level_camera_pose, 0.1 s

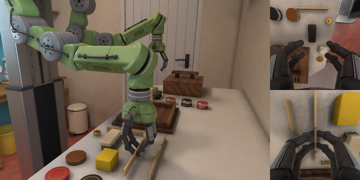R 12 306 486, 0 100 0, -95 0 32, 0, tips 19 -6 146, 18 10 146, -18 9 147, -18 -7 146. L 121 160 1071, 0 100 0, -95 0 32, 55, tips 18 36 147, 18 -36 146, -18 -36 146, -18 35 147. Base. Camera 333, 0 26 97, 100 0 0
R503577372500600500405500532000t500500500i500500500m500500500r500500500 L530540518500600500405500532055t500500500i500500500m500500500r500500500 B500500500

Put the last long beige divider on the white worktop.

R503577371t500509496i500488494m500487494r500513494 L530540518500600500405500532056i500499500
